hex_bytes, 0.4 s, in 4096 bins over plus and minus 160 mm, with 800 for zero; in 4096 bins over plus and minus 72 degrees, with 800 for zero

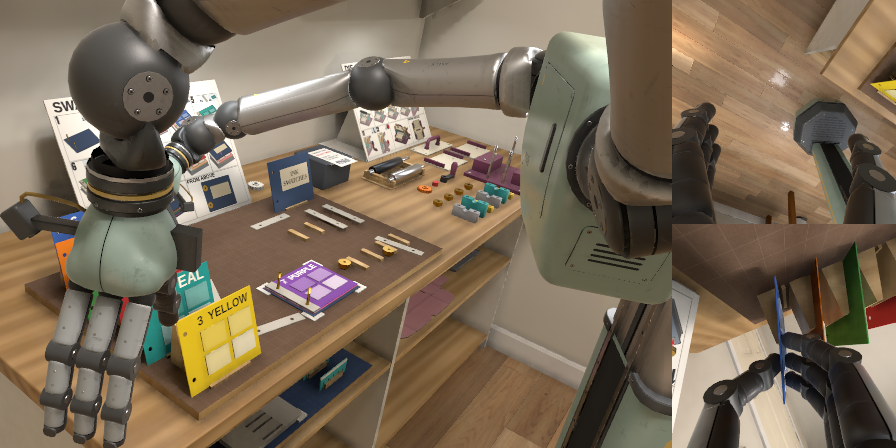R -311 500 969, -40 45 -80, 76 -32 -56, 0, tips 0 -9 144, 23 7 146, 0 7 147, -23 6 146. L -123 342 408, 0 100 0, 16 0 99, 126, tips 0 76 145, 23 -74 147, 0 -74 147, -23 -74 147. Base. Camera 610, 6 43 90, 99 -14 0

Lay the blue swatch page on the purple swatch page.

8DC8683847E07F7847FFA8008008008008008008008008008008008007FD8097FB800800800000800800800800800800800800800800800800800800800
